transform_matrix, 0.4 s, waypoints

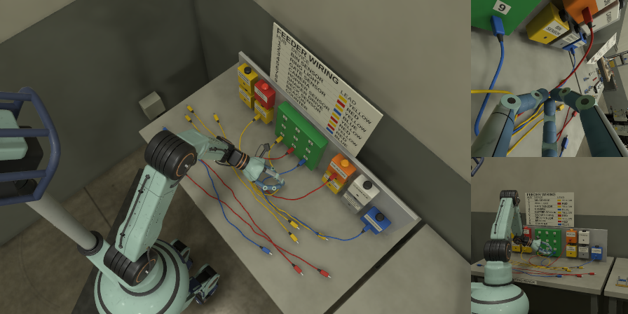R 492 -182 111, 25 -86 -46, -77 -46 44, 4, tips 0 -10 147, 9 5 147, -8 5 147. Base. Camera 96 -373 1343, 28 28 -92, 63 -78 -5
matrix: 0.583 -0.775 0.245 0.492 -0.246 -0.456 -0.855 -0.182 0.774 0.438 -0.457 0.111; gripper: 0.004; thumb: 0.000 -0.010 0.147; index: 0.009 0.005 0.147; middle: -0.008 0.005 0.147
base: 0.000 0.000 0.000

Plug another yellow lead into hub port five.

matrix: 0.392 -0.899 -0.195 0.443 -0.521 -0.042 -0.853 -0.221 0.759 0.435 -0.485 0.111; index: 0.008 0.005 0.147
